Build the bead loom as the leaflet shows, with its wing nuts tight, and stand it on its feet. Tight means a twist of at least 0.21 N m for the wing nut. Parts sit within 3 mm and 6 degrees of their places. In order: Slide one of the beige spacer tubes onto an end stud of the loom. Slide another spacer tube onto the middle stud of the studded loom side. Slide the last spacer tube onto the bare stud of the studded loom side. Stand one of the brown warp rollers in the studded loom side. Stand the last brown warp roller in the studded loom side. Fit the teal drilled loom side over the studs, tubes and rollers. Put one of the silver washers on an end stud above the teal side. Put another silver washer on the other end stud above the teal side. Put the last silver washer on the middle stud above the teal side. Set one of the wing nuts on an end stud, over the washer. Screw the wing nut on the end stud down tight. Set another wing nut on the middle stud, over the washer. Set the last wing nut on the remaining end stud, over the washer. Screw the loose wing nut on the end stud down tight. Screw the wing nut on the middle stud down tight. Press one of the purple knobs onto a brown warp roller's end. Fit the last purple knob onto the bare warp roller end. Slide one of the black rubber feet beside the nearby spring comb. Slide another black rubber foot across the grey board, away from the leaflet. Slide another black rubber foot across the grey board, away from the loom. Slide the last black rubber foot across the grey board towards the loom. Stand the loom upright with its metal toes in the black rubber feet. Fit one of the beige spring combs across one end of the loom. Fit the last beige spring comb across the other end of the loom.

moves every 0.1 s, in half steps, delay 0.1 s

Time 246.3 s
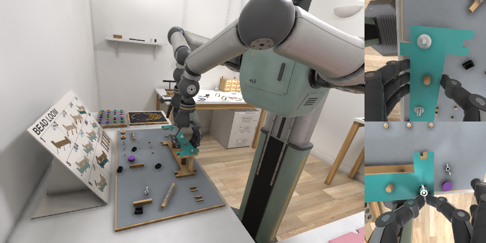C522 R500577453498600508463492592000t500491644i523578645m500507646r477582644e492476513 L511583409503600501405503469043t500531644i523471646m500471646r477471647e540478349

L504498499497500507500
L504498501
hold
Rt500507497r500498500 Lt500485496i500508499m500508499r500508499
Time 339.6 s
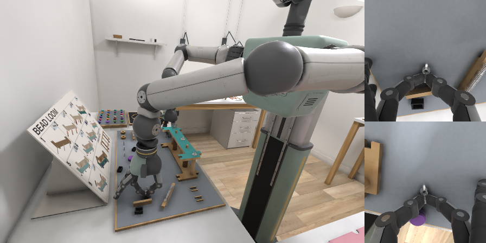C522 R491603470501600499435501576000t500491644i523586642m500506646r477587641e502495535 L480604361500600500600500501000t500509644i523416642m500493646r477416642e543499336

R502484502r500497502 L504484501
R502478500 L504478501
R502476500 L504476501
R500474500 L504474499
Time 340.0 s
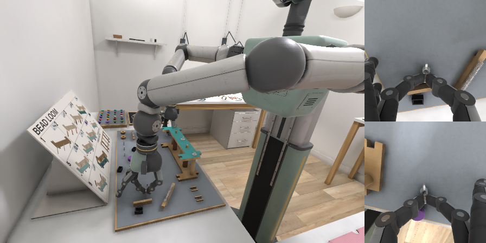C522 R491599471501600499435501576000t500491644i523584643m500506646r477584643e503494536 L480600362500600500600500501000t500509644i523420645m500493646r477420645e544497336

R500474502r500501499 L504474499
R502476502 L504474501
R502480500 L504478501
R502484500r500498501 L504482499
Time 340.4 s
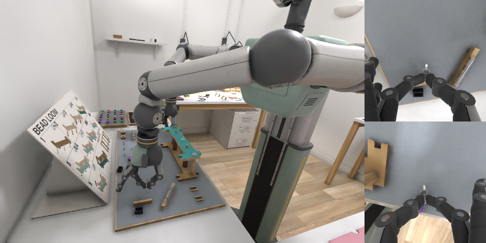C522 R491595471501600499435501576000t500491644i523584643m500506646r477585642e504493537 L481595362500600500600500501000t500509644i523420645m500493646r477421645e544495335

R502488500 L504490499
hold
R504498499 L502498500
Rt500510496r500498501
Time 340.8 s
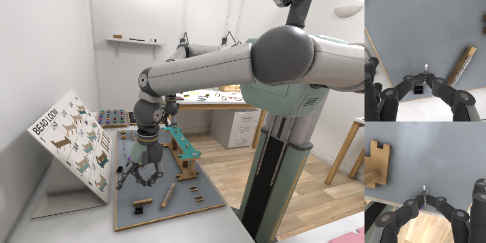C522 R490593471501600499435501576000t500491644i523584643m500506646r477583643e505493538 L481594362500600500600500501000t500509644i523420645m500493646r477421645e544494334

L504498499
R502494500
R502486500
R502478500
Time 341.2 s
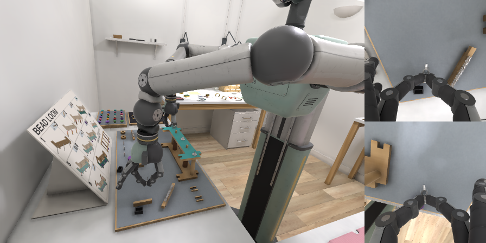C522 R491592471501600499435501576000t500491645i523584643m500506646r477581644e505492538 L481594362500600500600500501000t500509644i523420645m500493646r477421645e544494334

R502472502
R502464500
R502456500
R503456497502498500500
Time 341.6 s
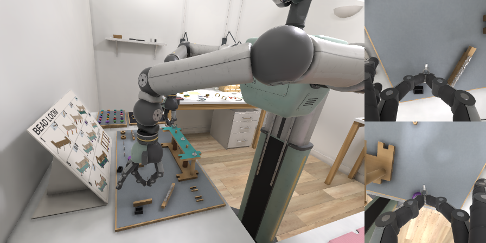C522 R490586471501600499435501576000t500491645i523584643m500506646r477581644e506491539 L481594362500600500600500501000t500509644i523420645m500493646r477421645e544494334

R507458492502496500500
R509460486500492500500
R510460479500488500500e490472484
R511464473500486500500e484462475
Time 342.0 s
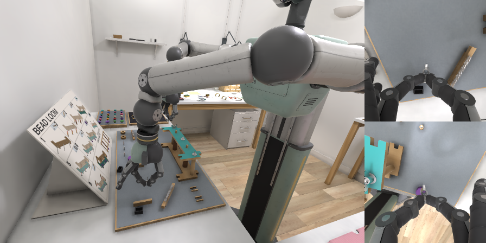C522 R492576469501600499431501573000t500491645i523584643m500506646r477581644e506487538 L481594362500600500600500501000t500509644i523420645m500493646r477421645e544494334

R512468469500486500500e481464471
R517474464500484500500e480466463
R520480459502484500500e476462456
R519484455502484502500e474462448
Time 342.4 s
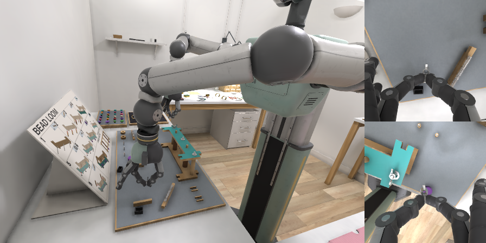C522 R494571461501600500423501564000t500491645i523584643m500506646r477581644e502479531 L481594362500600500600500501000t500509644i523420645m500493646r477421645e544494334

R520488453501484504500e472468445
R521494448501484504500e471478443
R523496448500484502500e471480435
R525498447502484502500
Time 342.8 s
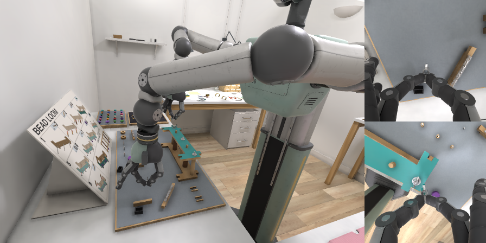C522 R498569452499600501417498556000t500491645i523584643m500506646r477581644e497473522 L481594362500600500600500501000t500509644i523420645m500493646r477421645e544493334

R525496445501484504500
R525498447501484504500
R523498446501484504500
R523498444501484504500
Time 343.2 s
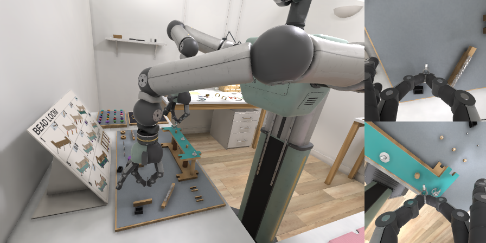C522 R503569440496600502411495545000t500491645i523584643m500506646r477581644e492470507 L481594362500600500600500501000t500509644i523420645m500493646r477421645e544493335

R523500444501486504500
R521500448501486504500
R521500455502486502500e498490433
R518502461500490502500
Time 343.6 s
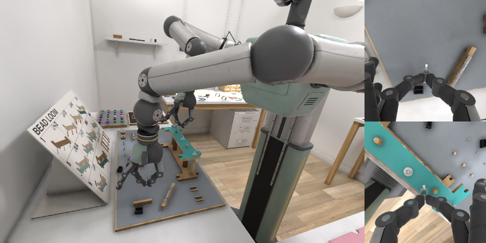C522 R507569429493600503406493535000t500491645i523584643m500506646r477581644e489468491 L481594362500600500600500501000t500509644i523420645m500493646r477421645e544493335

R516508470500494502500
R512512479
R507514486500498500500
R506514490
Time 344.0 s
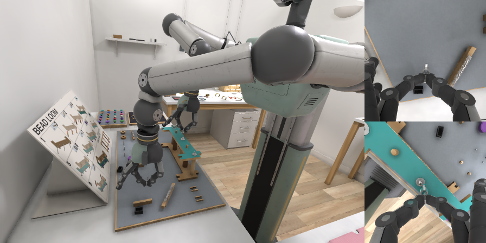C522 R509572423492600504405492531000t500491645i523584643m500506646r477581644e488467481 L481594362500600500600500501000t500509644i523420645m500493646r477421645e544493335

R505512495
R503508497
R503506497
hold
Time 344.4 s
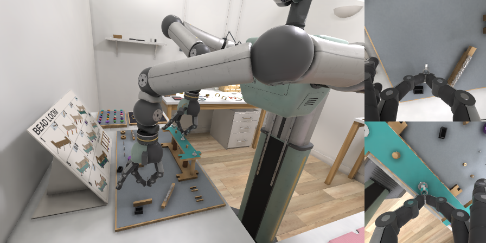C522 R510574422492600503405492530000t500491645i523584643m500506646r477581644e488469478 L481594362500600500600500501000t500509644i523420645m500493646r477421645e544493335

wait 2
R504500501
hold
R502502502
R502504502
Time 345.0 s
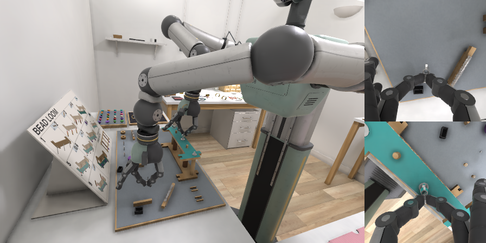C522 R510575422492600503405492530000t500491645i523584643m500506646r477581644e488470478 L481594362500600500600500501000t500509644i523420645m500493646r477421645e544493335

R502504502
R502504500
R502504500m500487494r500499500 Li500501500r500501500
R502506500t500508496m500488494 Lt500492497
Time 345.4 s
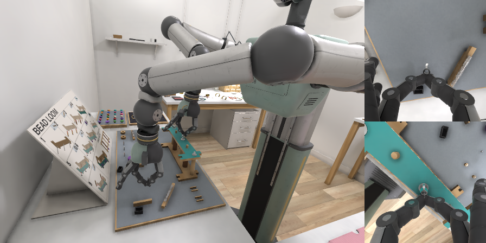C522 R510576422492600503405492530000t500493644i523584643m500503645r477581644e487471478 L481594362500600500600500501000t500506643i523420645m500497645r477421645e544493335

R502506500r500499500 Li500501500r500501500
R504504501r500497501 Li500501500r500501500
Lm500512494
hold
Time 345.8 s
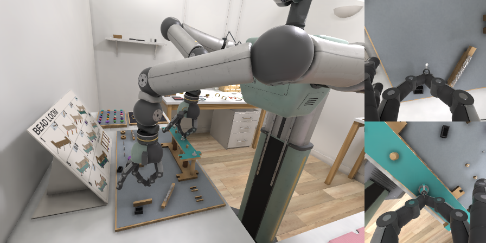C522 R510577422492600503405492530000t500494644i523584643m500503645r477579645e487471478 L481594362500600500600500501000t500506644i523422645m500497645r477422645e544493335

hold
R504500499500516502500
R504500499500532502500
R505500497500538500500
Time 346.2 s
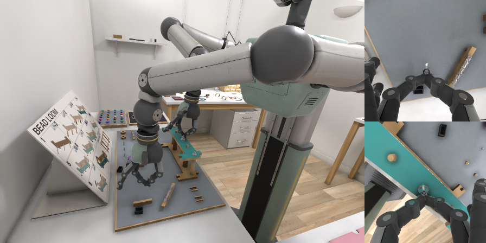C522 R510577422492600504409491541000t500494644i523584643m500503645r477578645e487472476 L481594362500600500600500501000t500506644i523423645m500497645r477423645e544493334

R507500496500538500500e502500489
R507500496500538500500e507482484
R505500497500538500500e507480484
R505500495500538500500e503492487
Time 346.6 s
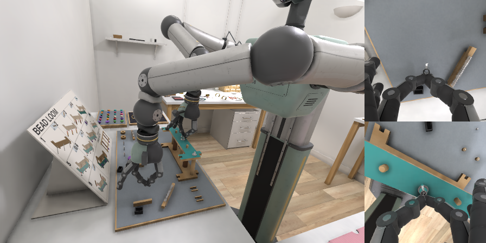C522 R511578421494600507425491565000t500494643i523584643m500503645r477578645e488469474 L481593362500600500600500501000t500506644i523423645m500497645r477423645e544493334

R507500494500536500500e499504494
R505500497500522500500e499506496
R504500499500508500500e500502498
Rt500507497m500486493
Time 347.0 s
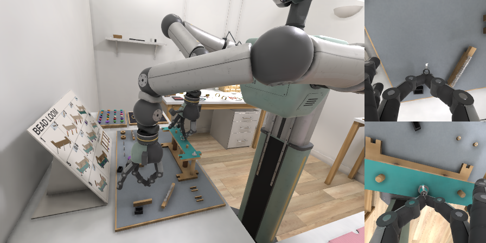C522 R511578421495600508437491577000t500494643i523584643m500503645r477578645e488469473 L481594362500600500600500501000t500506644i523423645m500497645r477423645e544494334

hold
Rt500505498i500503498m500489495
Rt500502499i500501499m500496498
Rt500499500i500501500m500501500
hold
Rt500499500i500502499
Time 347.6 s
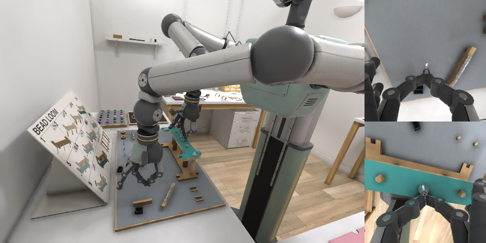C522 R511578421495600508437491577000t500493644i523583644m500504645r477578645e488469473 L481594362500600500600500501000t500506644i523423645m500497645r477423645e544494334

Rt500499500m500500499
Rt500496500i500504498m500504500r500505498
Rt500492500i500508495m500509500r500511494
Rt500488501i500507496m500514501r500514492
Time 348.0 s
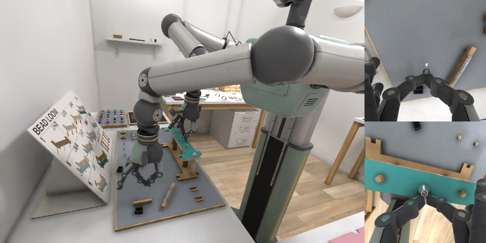C522 R511578421495600508437491577001t500490644i523587642m500509645r477582643e488469473 L481594362500600500600500501000t500506644i523423645m500497645r477423645e544494334

Ri500511492m500510501r500514492
Rt500493501i500507495r500512492
Ri500508494r500510492
Ri500506495
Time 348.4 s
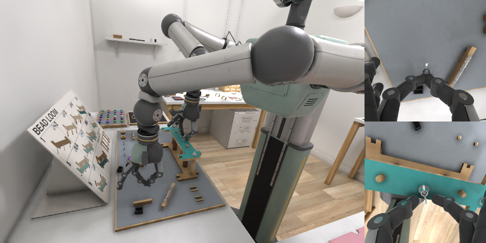C522 R511578421495600508437491577020t500480645i523597634m500518646r477596635e488469473 L481594362500600500600500501000t500506644i523423645m500497645r477423645e544494334

Rr500507493
R502498500i500504496
R502492500r500507494
R500484502500502500500i500503497r500504496
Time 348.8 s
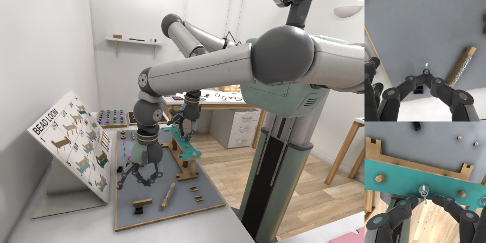C522 R511578420495600508437491577021t500480645i523600631m500518646r477599633e488469473 L481594362500600500600500501000t500506644i523423645m500497645r477423645e544494334

R499476504498506498500r500504496
R496474509493510497500r500501499
R493474514491514496500r500501499
R489478517490518494500i500504496
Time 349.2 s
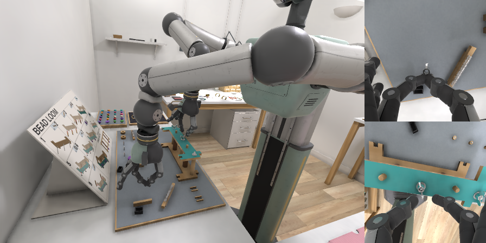C522 R510572422497600504443495582021t500480645i523600631m500518646r477603629e489467481 L481594362500600500600500501000t500506644i523423645m500497645r477423645e544494334

R489482515492516493500
R494486511495512495500
R499492504498508498500
hold
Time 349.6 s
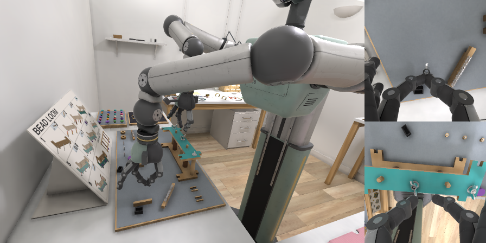C522 R508569425501600500450501587021t500480645i523600631m500518646r477602629e489467489 L481594362500600500600500501000t500506644i523423645m500497645r477423645e544494334

R504498499500500500500
hold
Rt500499500i500502498
Rt500492503i500498501m500508503r500496503
Rt500474506i500490508m500523505r500487510
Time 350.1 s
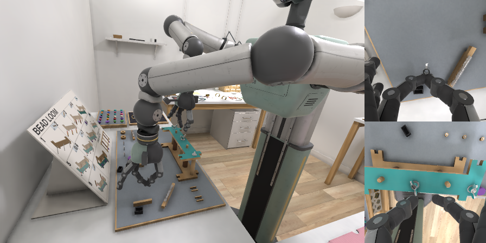C522 R508569425501600499451501587021t500480645i523600631m500518646r477602629e489467490 L481594362500600500600500501000t500506644i523423645m500497645r477423645e544494334

Rt500459504i500481512m500542503r500478515
Rt500454498i500483510m500543498r500476514
Ri500488506
Rt500480495i500491503m500519495
